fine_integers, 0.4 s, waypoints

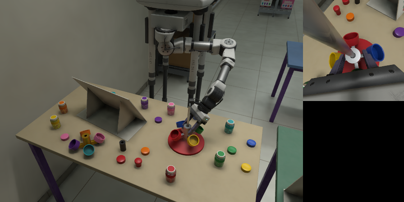R 598 273 103, 44 -43 -79, -70 -71 0, 54. Base. Camera 1470 478 926, -73 -35 -59, -42 91 -2
59802,27308,10310,25536,-10464,8754,5354,0,0,0

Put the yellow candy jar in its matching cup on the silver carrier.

57407,29623,18192,25514,-10711,8648,6954,-9,-3,0
